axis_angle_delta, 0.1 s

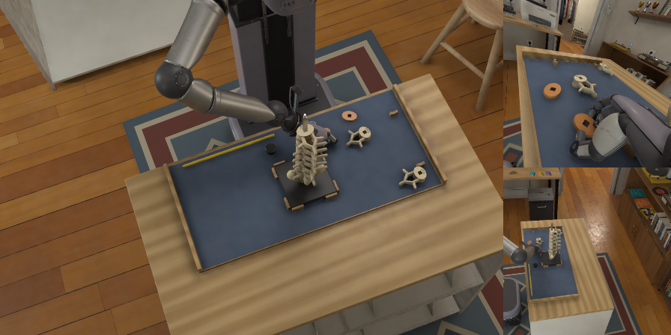R 361 -15 793, -26 38 -89, 83 56 0, 15, tips 14 21 91, 14 59 90, 5 37 59, -8 34 53. Base. Camera 1181 -386 2475, -43 8 -90, 33 94 -7

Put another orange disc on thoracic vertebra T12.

position: 0.1 -0.3 0.8; rotation: 0.92 0.29 0.26 0.1; gripper: 0.0; thumb: 0.2 1.9 -0.9; index: 0.4 -1.8 -0.9; middle: 0.1 0.0 -0.3; ring: 0.0 0.0 -0.2
base: 0.0 0.0 0.0
